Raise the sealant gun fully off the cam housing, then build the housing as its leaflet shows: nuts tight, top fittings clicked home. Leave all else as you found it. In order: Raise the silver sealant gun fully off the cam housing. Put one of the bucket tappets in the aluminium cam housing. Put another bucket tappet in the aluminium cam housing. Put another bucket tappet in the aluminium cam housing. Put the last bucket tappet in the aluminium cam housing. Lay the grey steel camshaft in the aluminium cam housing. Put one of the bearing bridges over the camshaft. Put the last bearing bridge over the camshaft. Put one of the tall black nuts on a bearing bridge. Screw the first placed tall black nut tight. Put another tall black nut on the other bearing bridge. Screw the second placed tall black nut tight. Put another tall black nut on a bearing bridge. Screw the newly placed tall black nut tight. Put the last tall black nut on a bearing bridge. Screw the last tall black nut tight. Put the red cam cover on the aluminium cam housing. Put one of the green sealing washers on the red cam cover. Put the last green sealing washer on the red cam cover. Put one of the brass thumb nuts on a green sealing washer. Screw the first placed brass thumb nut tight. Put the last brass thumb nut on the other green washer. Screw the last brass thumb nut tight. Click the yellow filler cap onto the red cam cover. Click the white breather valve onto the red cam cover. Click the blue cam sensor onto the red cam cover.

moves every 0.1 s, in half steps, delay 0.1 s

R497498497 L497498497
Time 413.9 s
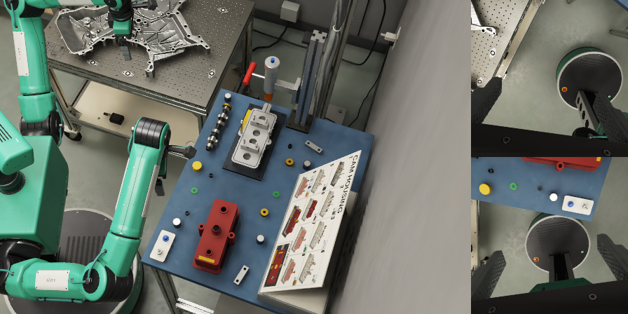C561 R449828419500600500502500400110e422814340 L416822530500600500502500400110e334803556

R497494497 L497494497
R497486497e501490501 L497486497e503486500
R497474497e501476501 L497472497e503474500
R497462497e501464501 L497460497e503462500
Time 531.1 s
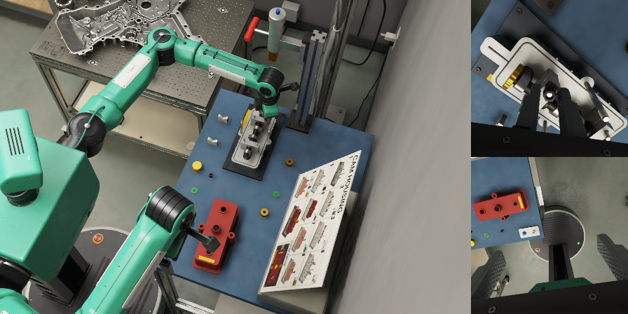C561 R468785351500600500466500406110e414771287 L526889504500600500528500404021e439833538

L497498497500392500500e507496499
L496498499500392500500
L497494500501392499500
L496498499500394500500
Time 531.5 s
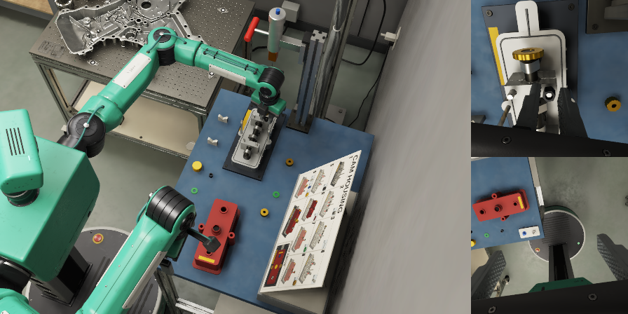C561 R468785351500600500466500406110e414771287 L527889504500600500588500452021e439833538

L497498497500398500500
L499498499500434500500
L499496499500482500479
L497498500500540500500
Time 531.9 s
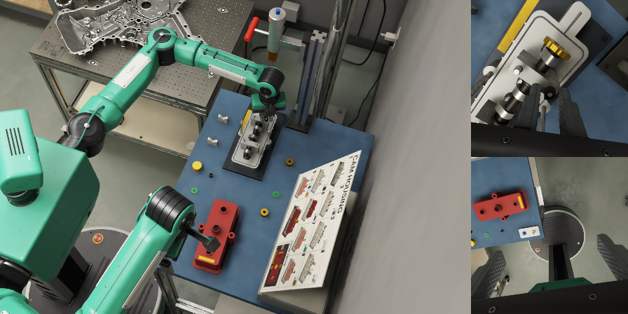C561 R468785351500600500466500406110e414771287 L526889504500600500599500516021e439833538

L497498500500584500500
L497498500501606499500
L497498500501610499500
L497498500500608500500
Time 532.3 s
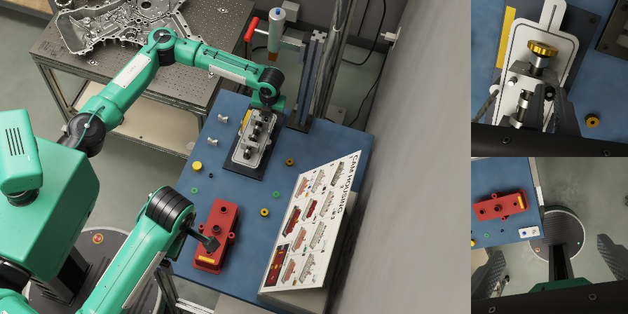C561 R468785351500600500466500406110e414771287 L526889504500600500595500469012e439833538

L499498499500606500500e504498499
L499498499500608500500
L499498499500610500500
L499498499500610500500
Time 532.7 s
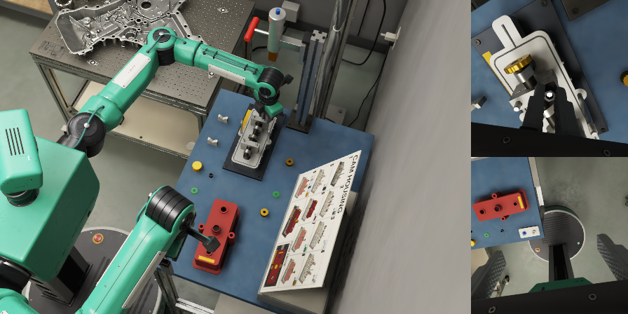C561 R468785351500600500466500406110e414770287 L526889504500600500545500411012e439833538

L499498499500608500500
L499498499500606500500
L499498499500608500500
L499500499500608500500
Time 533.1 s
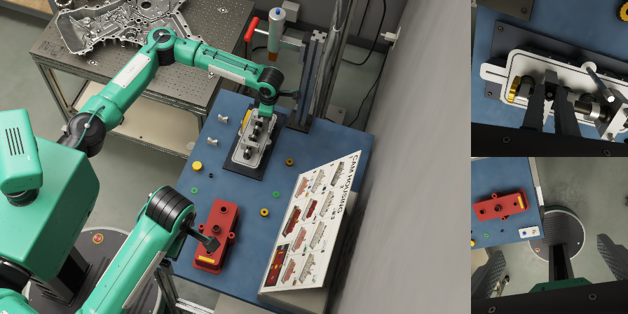C561 R468785351500600500466500406110e414771287 L526889504500600500469500405012e439833538

L499500499500608500500e507496499
L499498499500608500500
L497498497499602499500
L497498497499564499500
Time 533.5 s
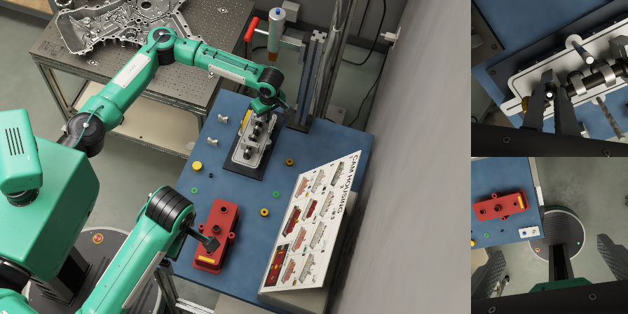C561 R468785351500600500466500406110e414771287 L526889504500600500411500455012e439833538

L497498497500518500514
L497498497500462500509
L497498497500418500500
L497496500500396500500
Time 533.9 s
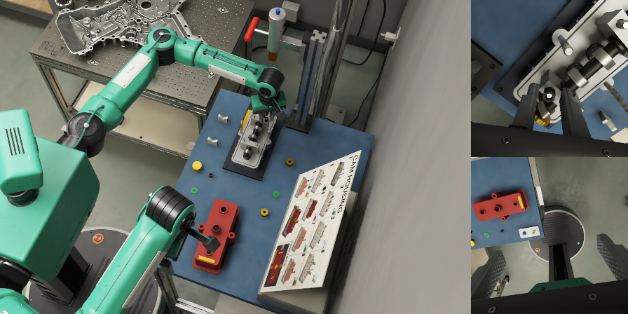C561 R468785351500600500466500406110e414771287 L526889503500600500404500470021e439833538

L497496500500392500500
L497498500500392500500
L499498499500392500500
L499496499501392499500
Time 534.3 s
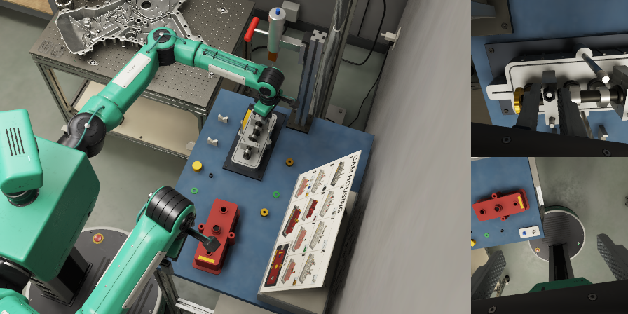C561 R468785351500600500466500406110e414771287 L526889504500600500452500412021e439833538

L499496499501390499500e503496500
L497498500500392500500
L499496499499392499500
L496498499500392500500
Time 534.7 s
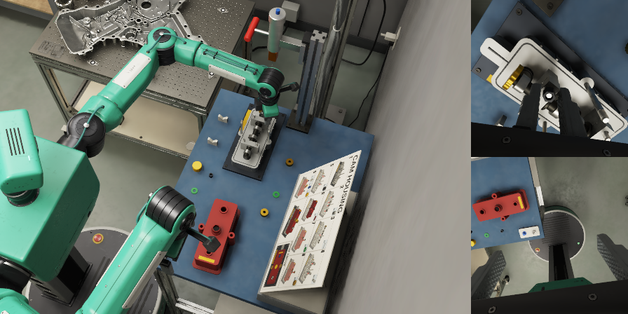C561 R468785351500600500466500406110e414771287 L527889504500600500528500404021e439833538

L497498497500392500500
L497498497500392500500
L497498500500392500500
L497496500500392500500
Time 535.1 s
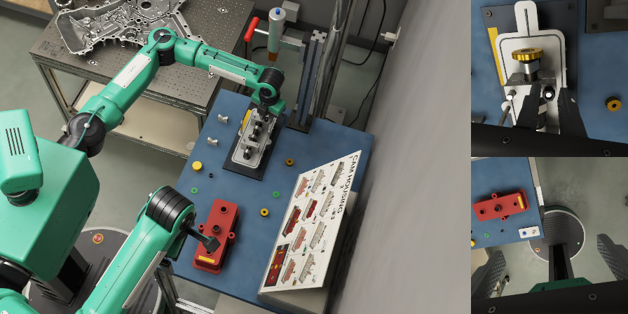C561 R468785351500600500466500406110e414771287 L526889503500600500588500452021e440833537

L497496500500398500500
L497496497500434500500
L496498499501482499479
L497496500501540499500
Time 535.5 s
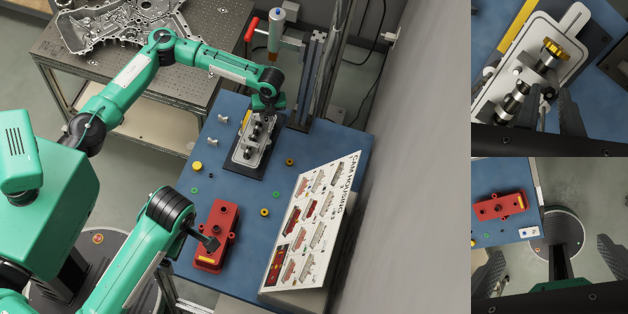C561 R468785351500600500466500406110e414771287 L526889504499600500599501516021e440834537

L497496500500584500500e506492500
L497498500500604500500
L497498500500608500500
L497498500500610500500
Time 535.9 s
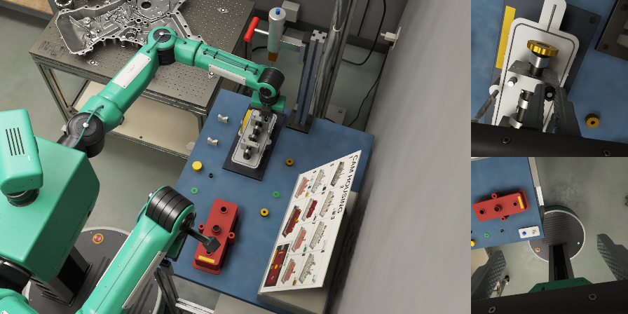C561 R468785351500600500466500406110e414771287 L526889503500600500595500469012e439832538

L497498500500610500500
L497498500500608500500
L499498499500608500500
L499498499500608500500
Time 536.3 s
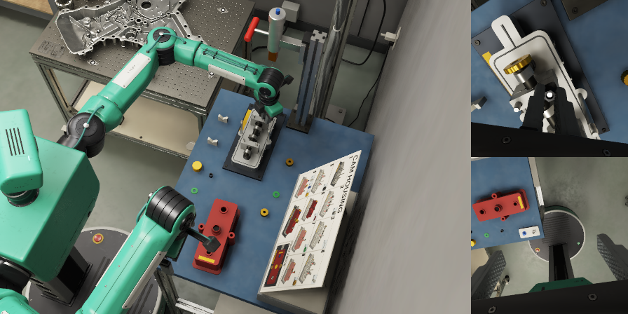C561 R468785351500600500466500406110e414771287 L526889504500600500545500411012e439833538

L499498499500608500500
L499498499500608500500
L499496499500608500500
L499498499500610500500
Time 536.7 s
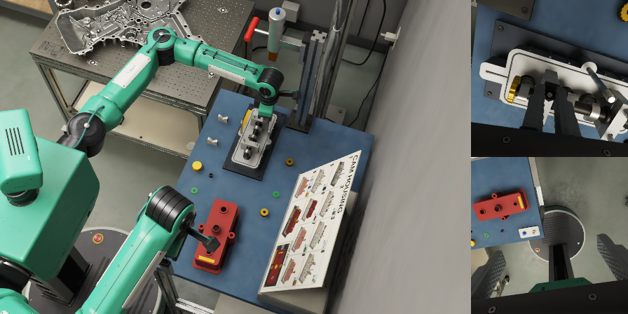C561 R468785351500600500466500406110e414771287 L526889504500600500470500405012e439833538

L497498497500610500500
L497498497500608500500
L497498497500602500500e507496499
L497498497500564500500
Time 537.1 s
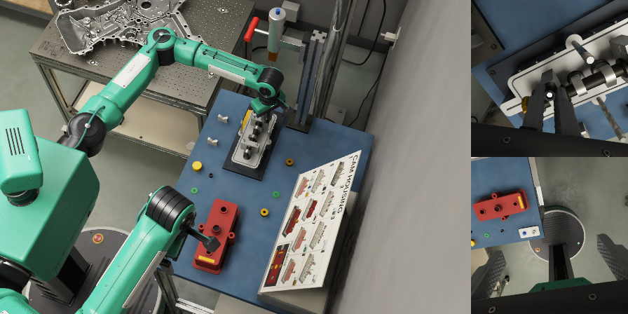C561 R468785351500600500466500406110e414771287 L526889504500600500411500455012e439833538

L497498497500524500500
hold
hold
L497498497500456500514
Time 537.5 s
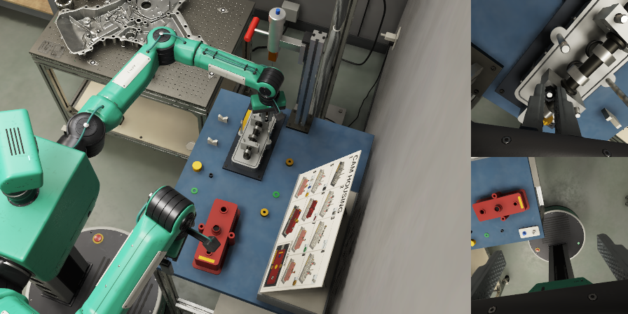C561 R468785351500600500466500406110e414771287 L526889504500600500402500482012e439833538

L497498497500412500509
L497498497499392499500
L499496499499392499500
L497496500500392500500
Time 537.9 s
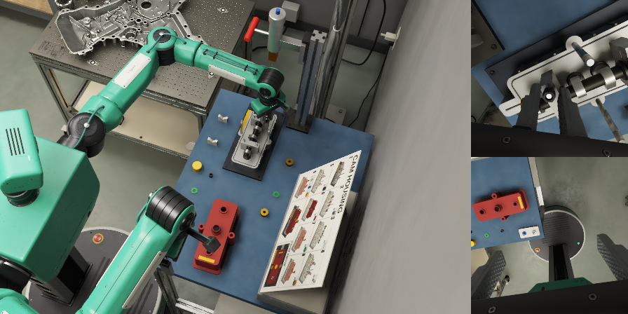C561 R468785351500600500466500406110e414771287 L526889503500600500422500437021e439833538

L497496500500392500500
L499498499500392500500
L497498497500392500500
L497496497500390500500
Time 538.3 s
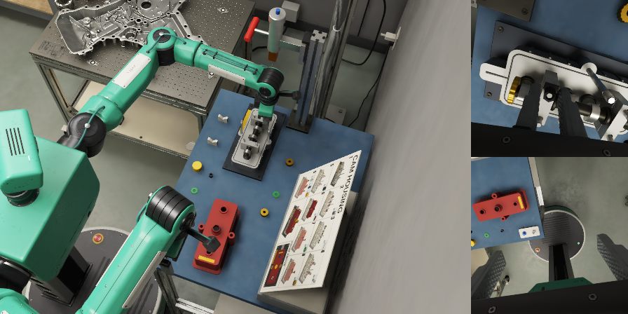C561 R468785351500600500466500406110e414771287 L527889504500600500489500401021e439833538

L497496500500392500500e503496500
L497498500500392500500
L497496500500390500500
L497498497500390500500
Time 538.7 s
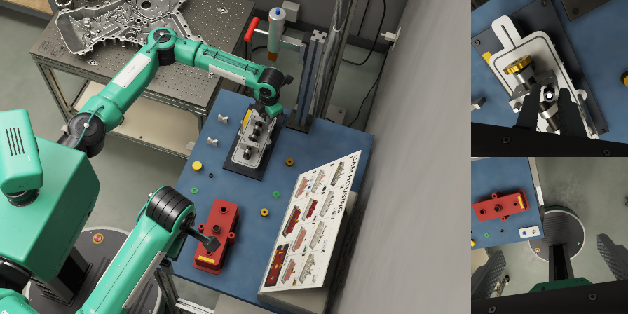C561 R468785351500600500466500406110e414771287 L526889504500600500562500422021e439833538

L497496497500392500500
L497496497500392500500
L497498500501400499500
L497498500501434499500
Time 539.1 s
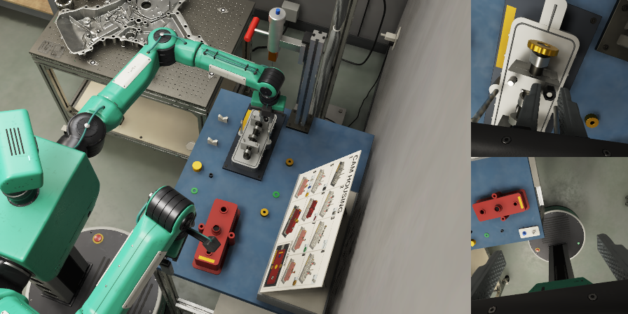C561 R468785351500600500466500406110e414771287 L526889503499600500599501489021e440833537

L497496500500480500479
L497496500500540500500
L499498499499584499500
L497498497499606499500e503496500
